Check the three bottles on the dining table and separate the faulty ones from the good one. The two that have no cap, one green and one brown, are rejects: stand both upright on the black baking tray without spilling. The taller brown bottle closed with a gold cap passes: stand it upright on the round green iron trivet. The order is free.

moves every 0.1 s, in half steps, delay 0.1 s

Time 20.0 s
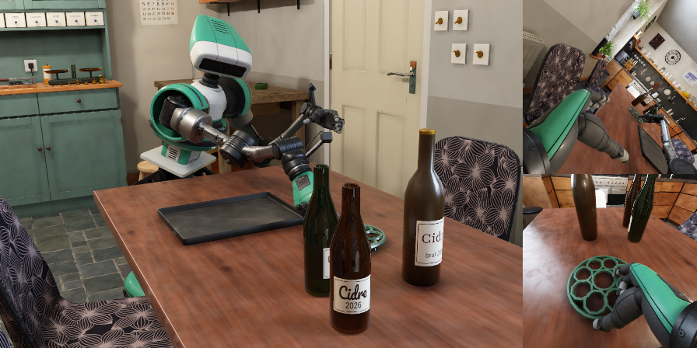C515 R545610567556583496487504401067t515494624i513608622m506543574r490540566l479539559e484588670 L554578740462512408408503538096t515512623i521394624m504394625r487393622l472396602e500626841

R467498436507522475500t500496499i502496502e473464458
R471508437506522476500e468462458
R475516446504520480500
R483522464502514486500i500498501
R489530484 L498500499
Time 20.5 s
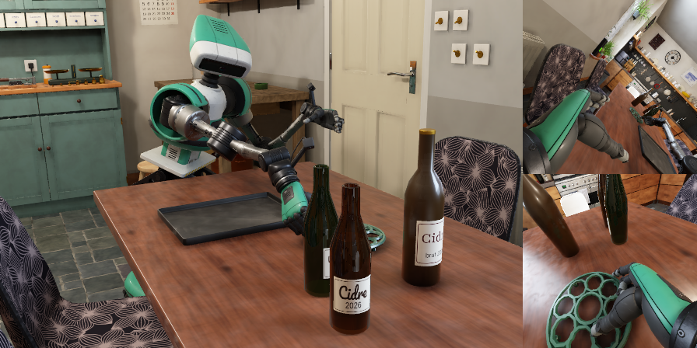C515 R538612552570570490472514405073t515488623i515606623m506543574r490540566l479539559e476579659 L554578740463512408408503538096t515512623i521394624m504394625r487393622l472396602e500626841

R497524497
R500512500
hold
Rt499501501
hold
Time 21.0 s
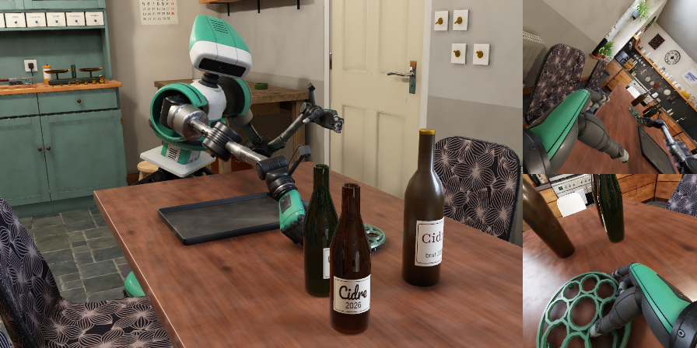C515 R538615551572569489471515405073t516487623i515606624m506543574r490540566l479539559e473578656 L554578740462512408408503538096t515512623i521394624m504394625r487393622l472396602e500626841

R504502506499500502500
R509502515498500506500t498502501
R516502524498498510500
R522504534501492513500
R527506538504488517500t497500500
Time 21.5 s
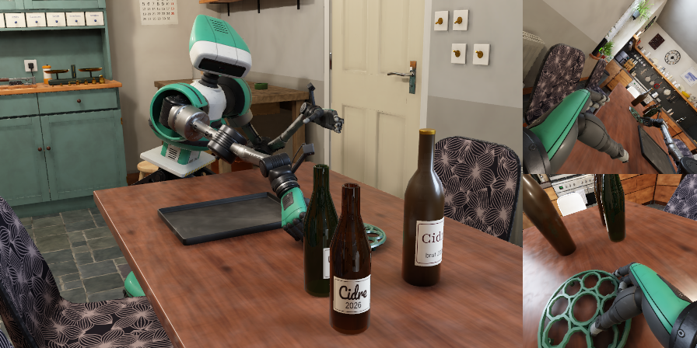C515 R539615554569572489471513405071t517489624i515606623m506543574r490540566l479539559e476581660 L554578740462512408408503538096t515512623i521394624m504394625r487393622l472396602e500626841

R528506541506488522500t495499499
R528506545506488522500
R528506545506486522500t493499499
R528506545504486521500
R528506545502486520500t492500500
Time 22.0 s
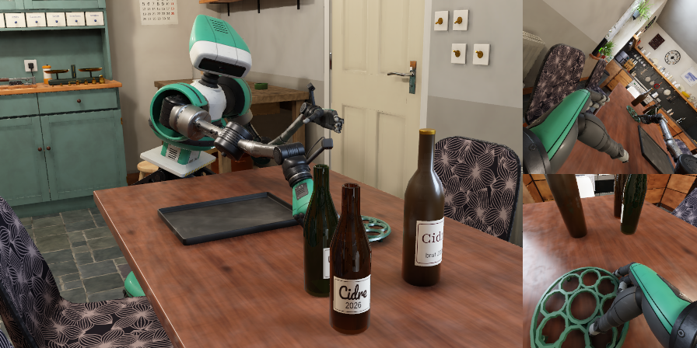C515 R545615565556583499479513403072t518488623i515606623m506543574r490540566l479539559e480580664 L554578740463512408408503538096t515512623i521394624m504394625r487393622l472396602e500626841

R527508544502488516500t492500500
R526508542500488511500t492501500i501498501
R520508535499490506500t493501500
R516510529498492504500t493502500
R510508517
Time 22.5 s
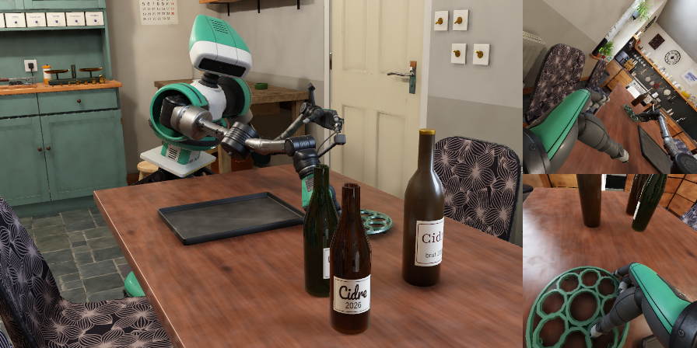C515 R550615575548588505486513402073t515486623i515606624m506543574r490540566l479539559e485581669 L554578740462512408408503538096t515512623i521394624m504394625r487393622l472396602e500626841

R507510509
R505510504499498502500
hold
R503510503t495503501
hold
